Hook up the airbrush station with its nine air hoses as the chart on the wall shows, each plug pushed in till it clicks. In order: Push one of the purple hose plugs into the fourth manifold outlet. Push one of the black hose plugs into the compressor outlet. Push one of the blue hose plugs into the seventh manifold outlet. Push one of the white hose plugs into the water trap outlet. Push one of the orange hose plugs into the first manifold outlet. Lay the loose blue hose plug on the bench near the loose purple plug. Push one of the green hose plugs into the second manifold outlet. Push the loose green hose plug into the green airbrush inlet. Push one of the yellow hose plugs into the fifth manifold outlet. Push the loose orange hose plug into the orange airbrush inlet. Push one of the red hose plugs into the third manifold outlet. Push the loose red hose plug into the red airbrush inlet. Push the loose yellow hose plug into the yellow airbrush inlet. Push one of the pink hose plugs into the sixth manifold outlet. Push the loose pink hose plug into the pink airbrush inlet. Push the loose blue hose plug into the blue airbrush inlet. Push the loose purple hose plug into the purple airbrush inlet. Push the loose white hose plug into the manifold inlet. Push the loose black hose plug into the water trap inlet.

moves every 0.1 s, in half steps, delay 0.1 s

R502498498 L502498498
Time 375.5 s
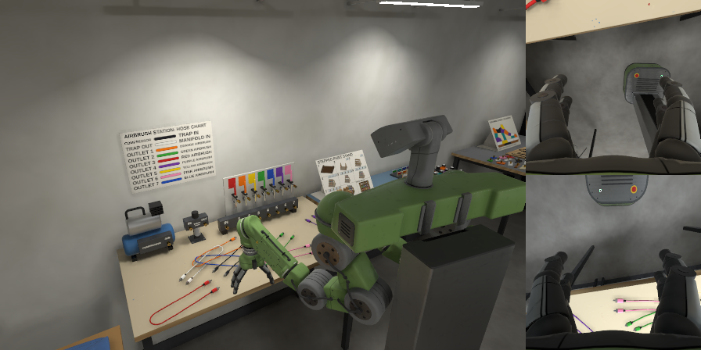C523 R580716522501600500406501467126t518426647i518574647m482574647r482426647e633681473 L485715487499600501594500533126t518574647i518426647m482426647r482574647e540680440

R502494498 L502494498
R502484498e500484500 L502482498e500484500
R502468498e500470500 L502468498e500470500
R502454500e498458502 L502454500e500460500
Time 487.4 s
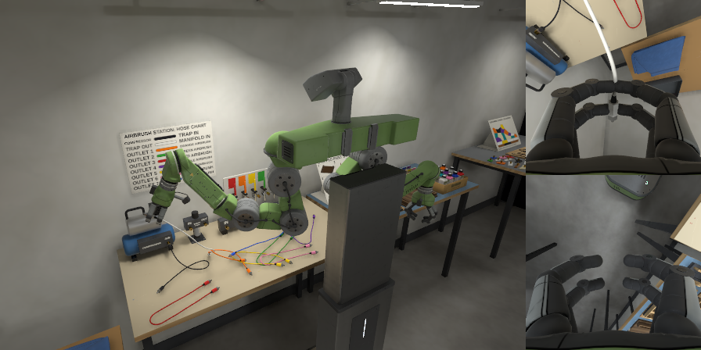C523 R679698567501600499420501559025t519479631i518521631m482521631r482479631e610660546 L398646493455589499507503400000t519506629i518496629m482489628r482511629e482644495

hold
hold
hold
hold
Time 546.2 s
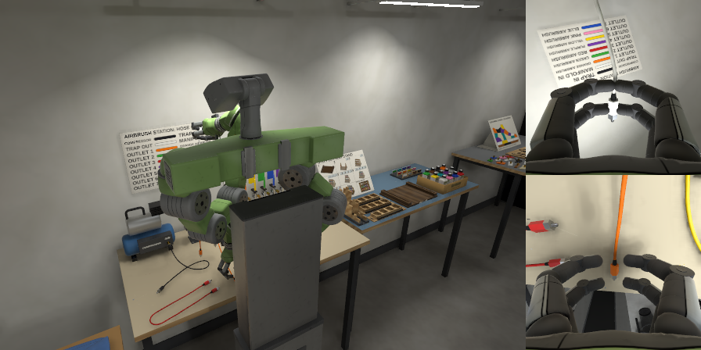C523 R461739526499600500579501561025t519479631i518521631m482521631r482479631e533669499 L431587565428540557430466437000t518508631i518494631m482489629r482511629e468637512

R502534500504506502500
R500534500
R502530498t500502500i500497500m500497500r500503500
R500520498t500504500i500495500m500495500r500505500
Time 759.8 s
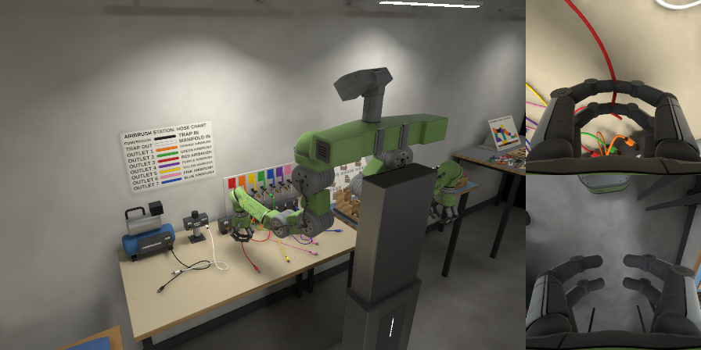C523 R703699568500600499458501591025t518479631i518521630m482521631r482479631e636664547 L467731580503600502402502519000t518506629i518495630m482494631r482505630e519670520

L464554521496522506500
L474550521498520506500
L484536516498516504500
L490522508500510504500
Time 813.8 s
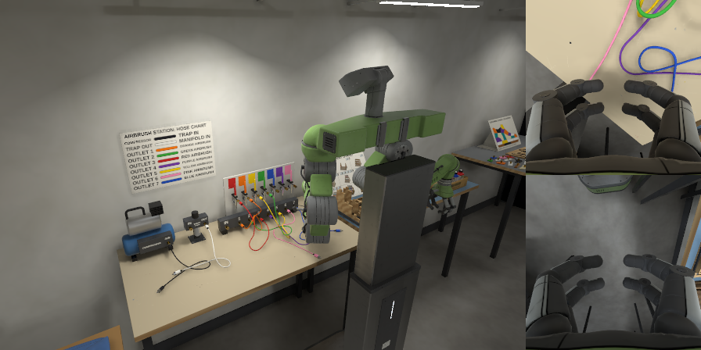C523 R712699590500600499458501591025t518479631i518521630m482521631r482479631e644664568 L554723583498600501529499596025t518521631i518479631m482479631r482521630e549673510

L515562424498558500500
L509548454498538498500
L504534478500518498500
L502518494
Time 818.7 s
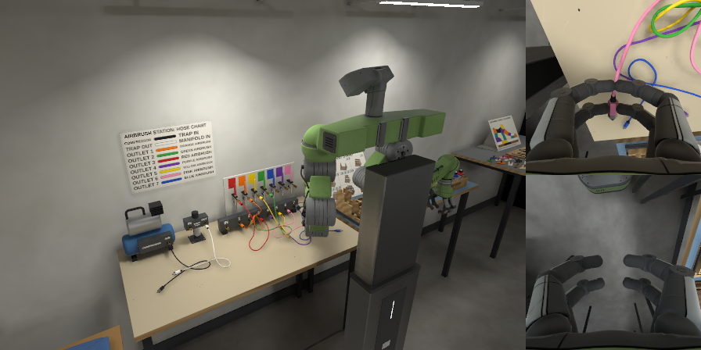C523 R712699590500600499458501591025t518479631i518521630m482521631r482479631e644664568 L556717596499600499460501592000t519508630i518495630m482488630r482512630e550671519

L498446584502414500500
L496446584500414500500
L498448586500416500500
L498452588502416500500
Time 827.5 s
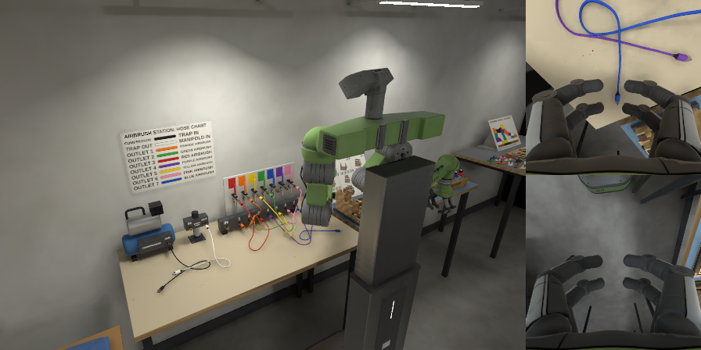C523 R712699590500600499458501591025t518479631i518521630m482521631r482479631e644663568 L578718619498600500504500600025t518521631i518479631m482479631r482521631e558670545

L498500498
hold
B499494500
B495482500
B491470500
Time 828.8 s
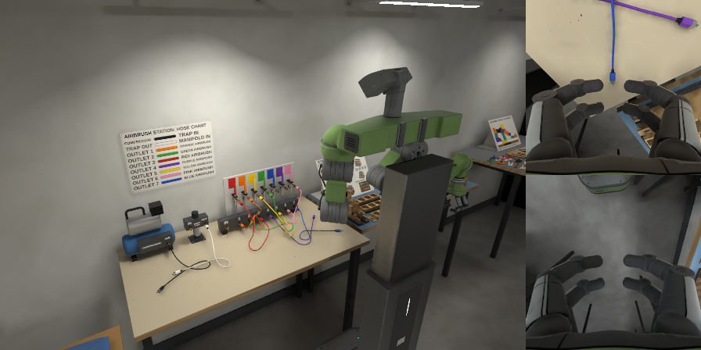C523 R728698593501600499458501591025t518479631i518521630m482521631r482479631e659663572 L593718622499600500505500600025t518521631i518479631m482479631r482521631e574671548

hold
hold
hold
hold
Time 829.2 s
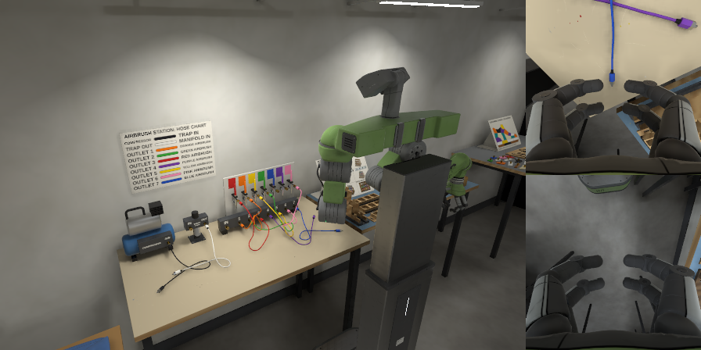C523 R729699594500600498458501591025t518479631i518521630m482521631r482479631e660663572 L595718623499600500505500600025t518521631i518479631m482479631r482521631e574670549

hold
L494516496e500496498
L498536498
R504502500 L498560496
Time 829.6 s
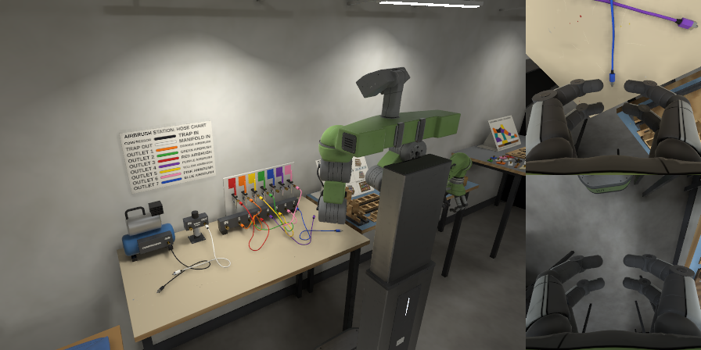C523 R728699593501600499458501591025t518479631i518521630m482521631r482479631e660663572 L593720622499600500505500600025t518521631i518479631m482479631r482521631e574671549

L496576494
L494568494
L492546496
L494522496
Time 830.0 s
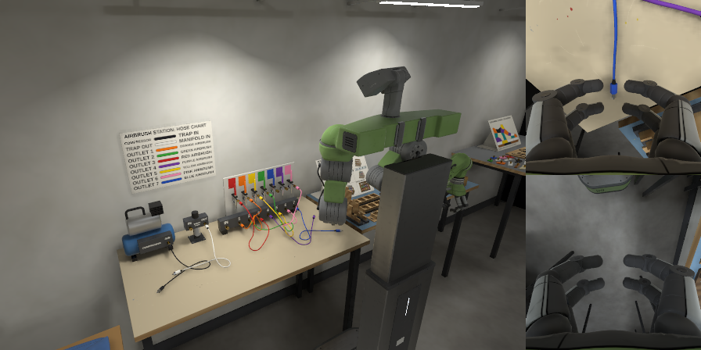C523 R729699594500600499458501591025t518479631i518521630m482521631r482479631e660663572 L593733622499600499505501600025t518521631i518479631m482479631r482521631e573675547

hold
hold
hold
hold
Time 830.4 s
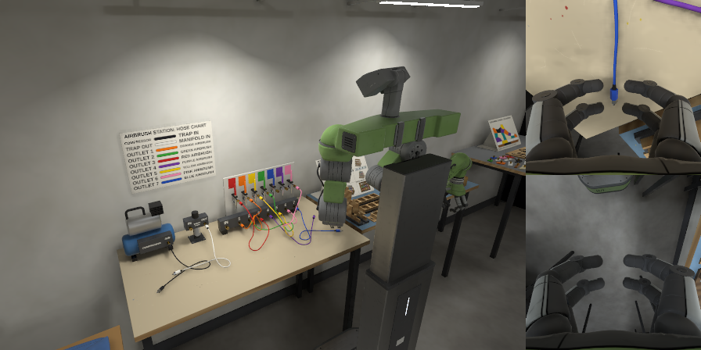C523 R728699594500600499458501591025t518479631i518521630m482521631r482479631e660663572 L593736621499600500505500600025t518521631i518479631m482479631r482521631e573676547

hold
hold
L500498500
hold
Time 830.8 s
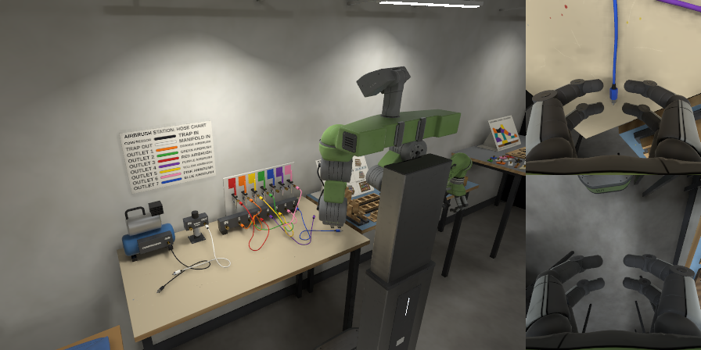C523 R729699594500600499458501591025t518479631i518521630m482521631r482479631e660663572 L593736621499600500505500600025t518521631i518479631m482479631r482521631e573676547

hold
hold
L500510498e500490500
L502520498
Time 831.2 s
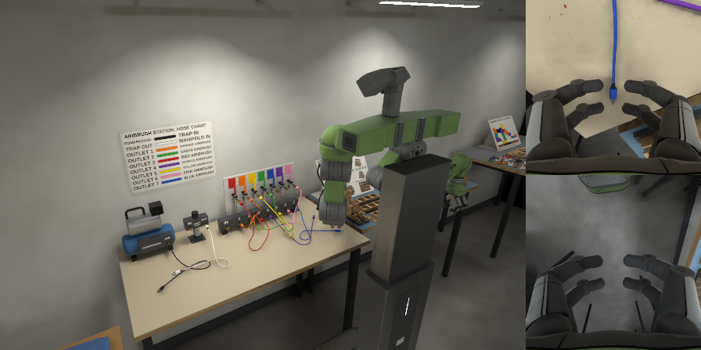C523 R729699594500600499458501591025t518479631i518521630m482521631r482479631e660663572 L593737622499600500505500600025t518521631i518479631m482479631r482521631e573675547

L504530498
L504538500502498500500
L502538500
L500532498t500497500i500503500m500503500r500497500
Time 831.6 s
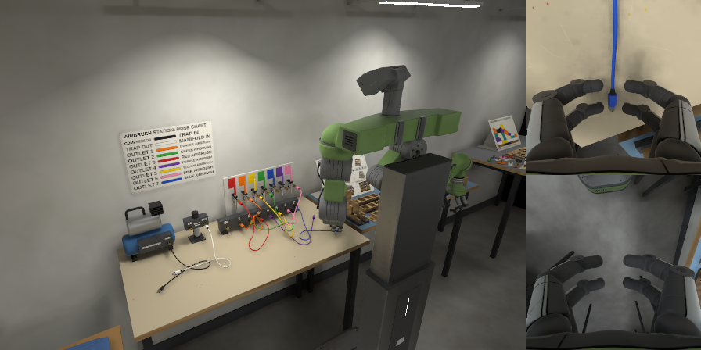C523 R729699594500600499458501591025t518479631i518521630m482521631r482479631e660663572 L594744622499600500504500600025t518521631i518479631m482479631r482521631e573676547

L498520496500500500500t500495500i500505500m500505500r500495500
L500510498i500505500m500505500r500495500
Lt500496500i500505500m500505500r500495500
Li500505500m500505500r500495500
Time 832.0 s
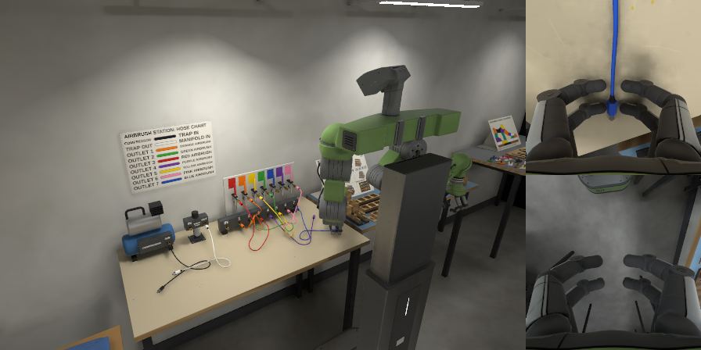C523 R729699594500600499458501591025t518479631i518521630m482521631r482479631e660663572 L594747622499600500504500600017t519516631i518484631m482483631r482517631e574677548

L498502498t500498500i500505500m500505500r500495500
Lt500497500i500505500m500501500r500499500
Lt500496500i500505500
Lt500496500i500505500r500501500
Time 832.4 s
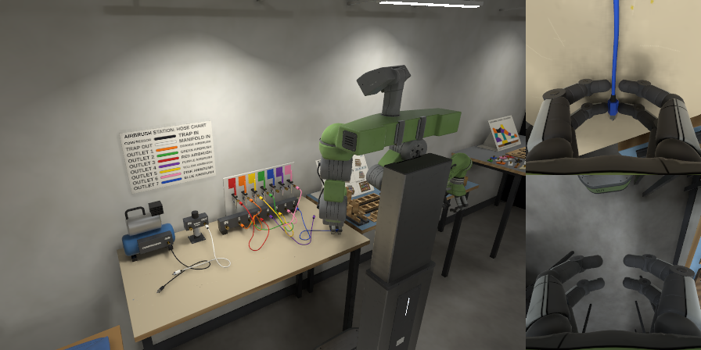C523 R729699594500600499458501591025t518479631i518521630m482521631r482479631e660663572 L594747622499600500504500600008t519513631i518489631m482486631r482514631e574677548

Lt500496500i500505500
L498502496t500496500i500505500
Lt500496500i500505500
Lt500496500i500506500
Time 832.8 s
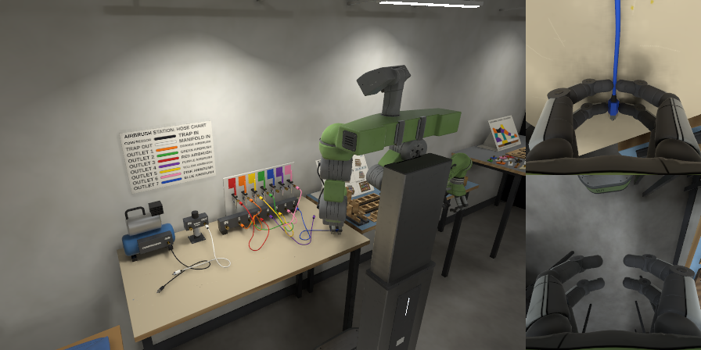C523 R729699594500600499458501591025t518479631i518521630m482521631r482479631e660663572 L594747622498600500504500600001t519510631i518492631m482485631r482515631e574677548

L498502496t500497497i500507496m500507497r500493497
L498500496t500490492i500517488m500517490r500482490
L498496498t500483486i500525479m500525482r500474482
L498488498t500482486i500526478m500526481r500474481
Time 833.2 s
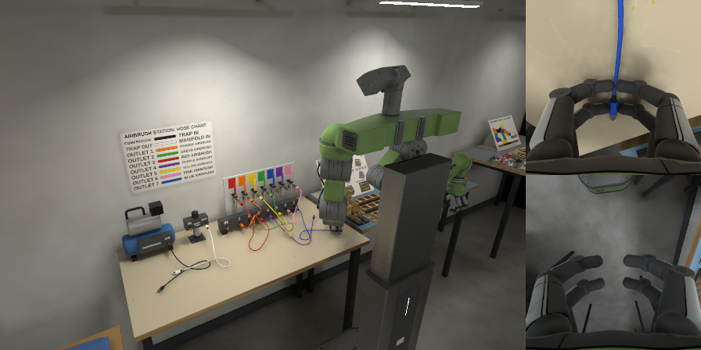C523 R729699594500600499458501591025t518479631i518521630m482521631r482479631e660663572 L594747622498600500504500600000t519509631i518494631m482488629r482512630e574677548

L498480496t500484488i500524481m500523484r500477484
L500472498t500484488i500524481m500524484
L500472498t500483487i500524480m500525483r500476483
L500478498i500525480r500475483
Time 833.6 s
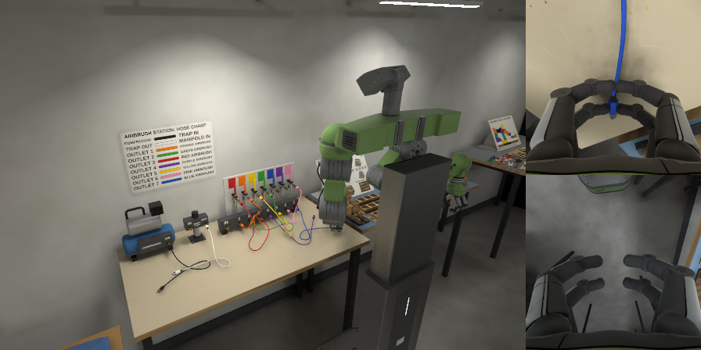C523 R729699594500600499458501591025t518479631i518521630m482521631r482479631e660663572 L594742622499600500504500600000t519508630i518495630m482488629r482512629e573676547

L500486498m500525482r500475482
Lt500483487m500525482
hold
Lr500474482
Lt499483487
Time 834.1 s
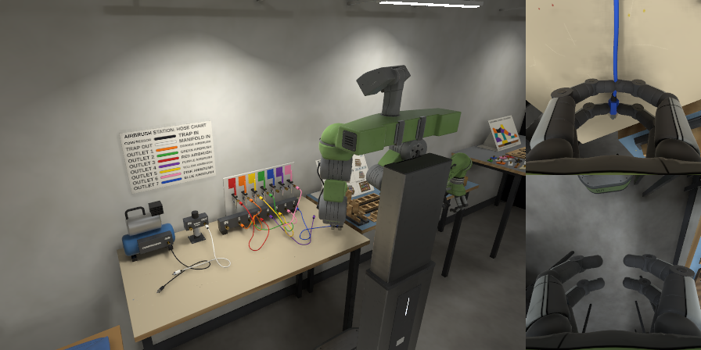C523 R729699594500600499458501591025t518479631i518521630m482521631r482479631e660663572 L594740622499600500504500600000t519507630i518496629m482488629r482512630e573675547

hold
hold
Li500525480m500526482
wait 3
Lr500473481
Lm500526481
hold
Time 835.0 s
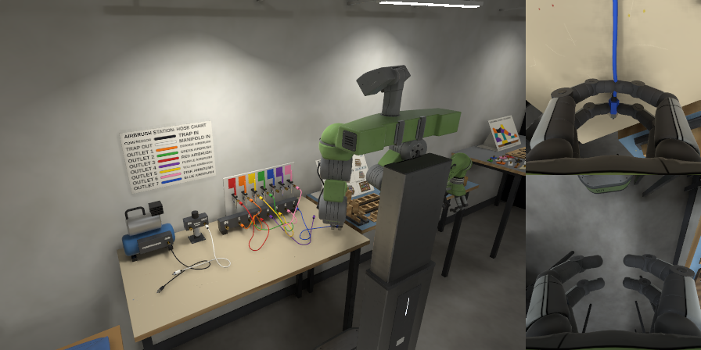C523 R729699594500600499458501591025t518479631i518521630m482521631r482479631e660663572 L594740622499600500504500600000t518507630i518496629m482489630r482513630e573675547

hold
hold
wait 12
L494484500500490500500
L488464502500476500500
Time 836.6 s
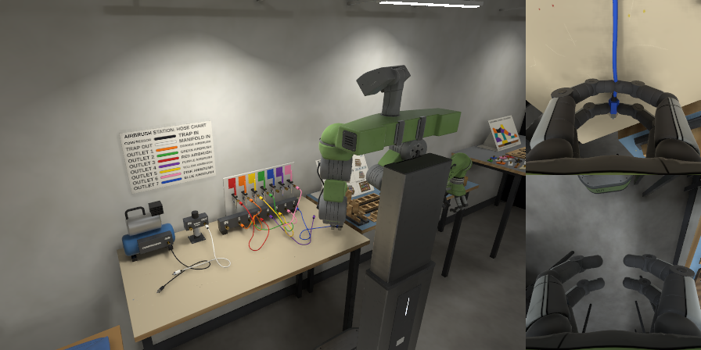C523 R729699594500600499458501591025t518479631i518521630m482521631r482479631e660663572 L594740622499600500503500600000t518507630i518496630m482489630r482513630e573675547

L478438502500456500500
L468416503500438500500
L456406505500428500500
L444406507500424500500
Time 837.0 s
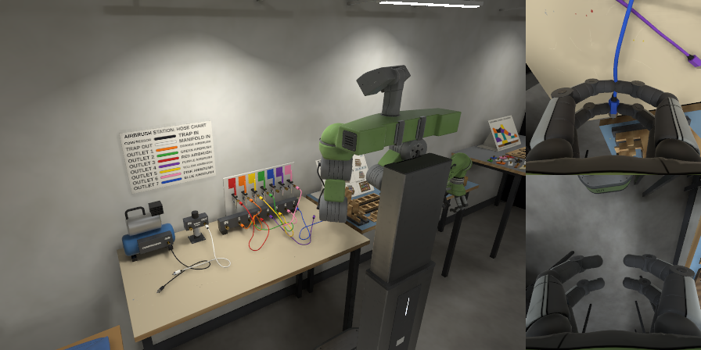C523 R729699594500600499458501591025t518479631i518521630m482521631r482479631e660663572 L588725623499600500467499594000t518507630i518496630m482489630r482513630e572671547

L430414511498424500500
L420422514498424500500
L414426516498424500500
L410430514498424500500
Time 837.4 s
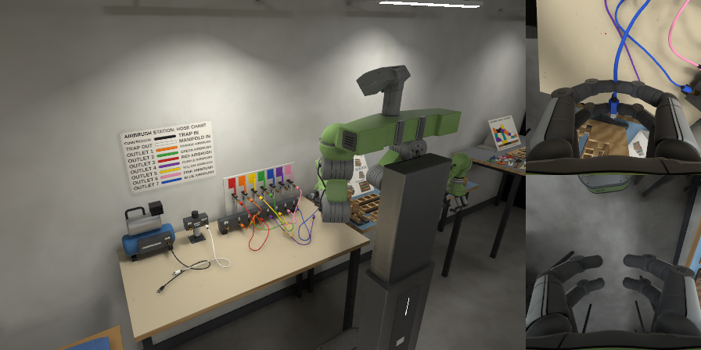C523 R729699594500600499458501591025t518479631i518521630m482521631r482479631e660663572 L573708626499600499421500561000t518507630i518496630m482489630r482513630e569661549

L406440512500424500500
L402450512500424502500
L398460512498424502500e467468527
L394468512500424502500
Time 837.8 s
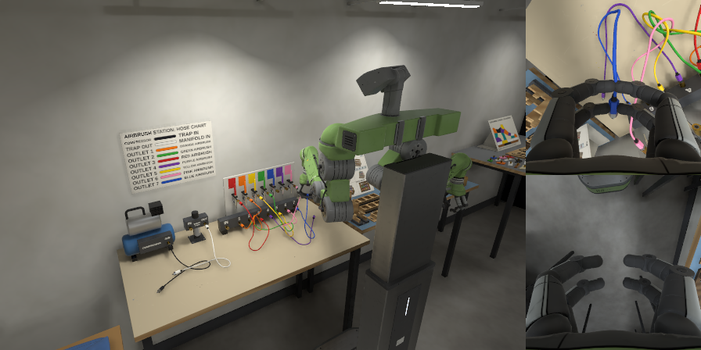C523 R729699594500600499458501591025t518479631i518521630m482521631r482479631e660663572 L552695629500600499400500508000t518507630i518496630m482489630r482513630e563651554

L396482516500428502500
L406496520500436500500
L426514525500452500500
L447530529502472502500
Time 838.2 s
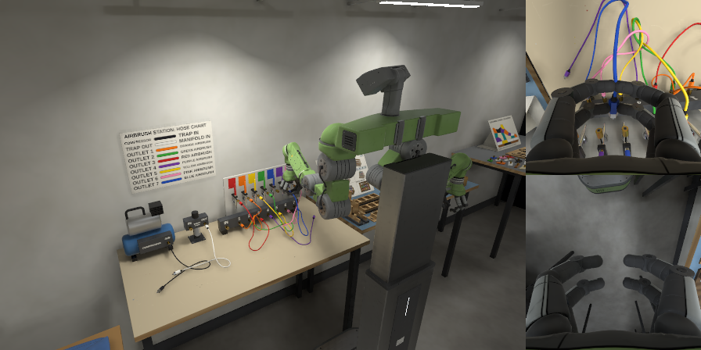C523 R728699594500600499458501591025t518479631i518521630m482521631r482479631e660663572 L531693634501600498409500459000t518507630i518496630m482489630r482513630e554646561

L465536533502488502500
L477532532
L488520524
L494510514
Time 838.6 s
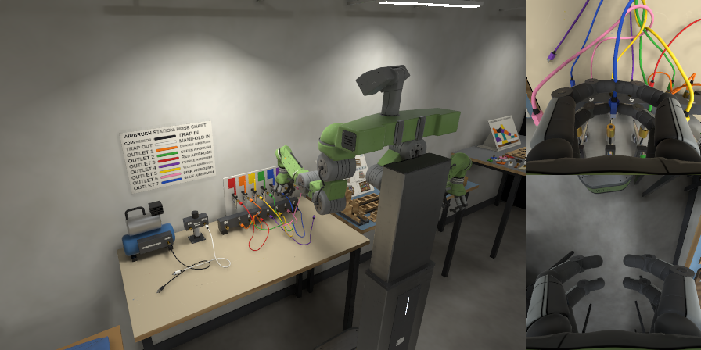C523 R728699594500600499458501591025t518479631i518521630m482521631r482479631e660663572 L524700641502600497413500450000t518507630i518496630m482489630r482513630e549646569

L498504506
L500500500502500502500
hold
hold
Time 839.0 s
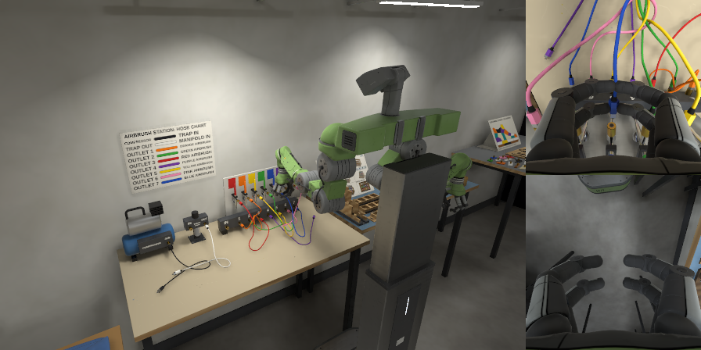C523 R728699594500600499458501591025t518479631i518521630m482521631r482479631e660663572 L523701642501600498413500451000t518507630i518496630m482489630r482513630e549647570

hold
L498498502502500500500
L498496506
L496494508502498502500
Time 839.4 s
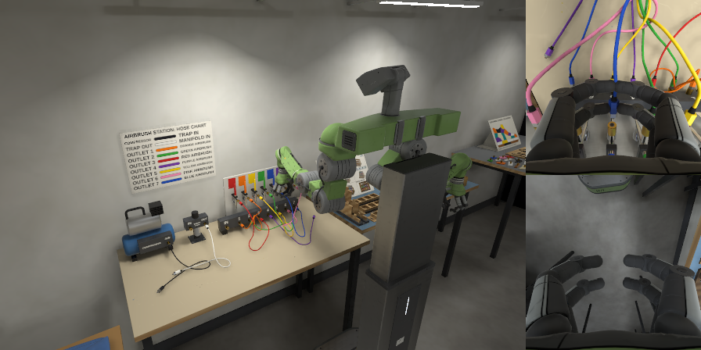C523 R728699594500600499458501591025t518479631i518521630m482521631r482479631e660663572 L523701643500600499413500451000t518507630i518496630m482489630r482513630e549647570

L496494506504498502500
L496494508
L494498510
L492498512
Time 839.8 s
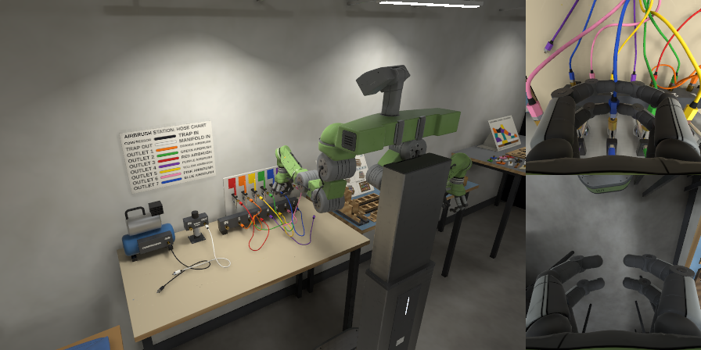C523 R728699594500600499458501591025t518479631i518521630m482521631r482479631e660663572 L522700646500600501414500450000t518507630i518496630m482489630r482513630e548646572

L492498510
L492496512r500473480
L492496514
L492496514
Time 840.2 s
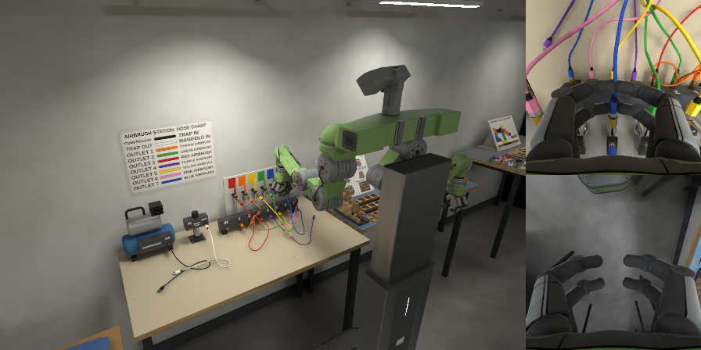C523 R729699593500600499458501591025t518479631i518521630m482521631r482479631e660663572 L521700647500600500413500450000t518507630i518496630m482489630r482513630e547646574

L490494514
L492494512
hold
hold
L496494506
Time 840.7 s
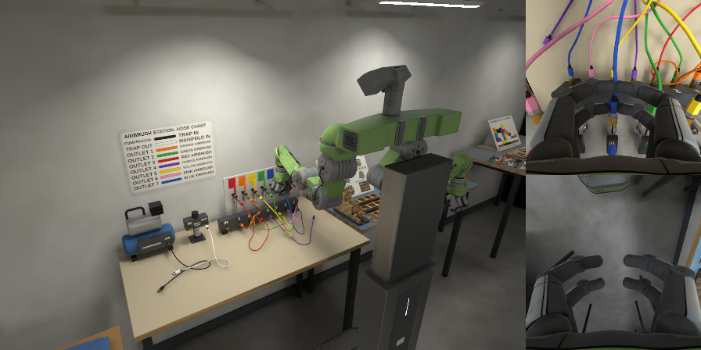C523 R729699593500600499458501591025t518479631i518521630m482521631r482479631e660663572 L521701648500600500414500450000t518507630i518496630m482489630r482513630e547645575

L498494502
L500494496
L504494492
hold
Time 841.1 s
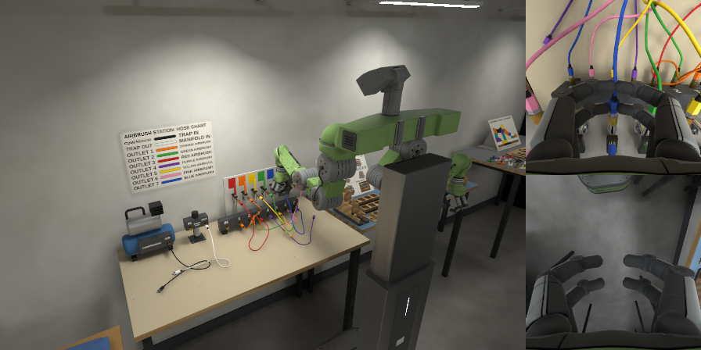C523 R728699594500600499458502591025t518479631i518521630m482521631r482479631e660663572 L521701648500600501414500450000t518507630i518496630m482489630r482513630e547645574

hold
hold
L502496494m500526480
hold
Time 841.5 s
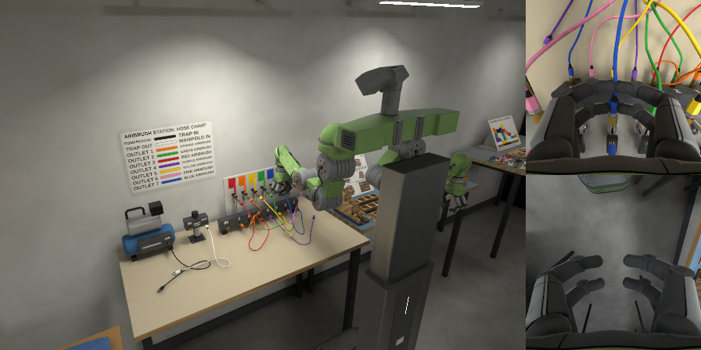C523 R728699594501600498458502591025t518479631i518521630m482521631r482479631e660663572 L521700648500600501414500450000t518507630i518496630m482489631r482513631e548646574

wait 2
Lt501485488i500524481m500524481r500474481
Lt501494493i500512490m500515489r500484489
L504496492t500507500i500494498m500499497r500499497
Lt500513501i500484501m500491500r500507500
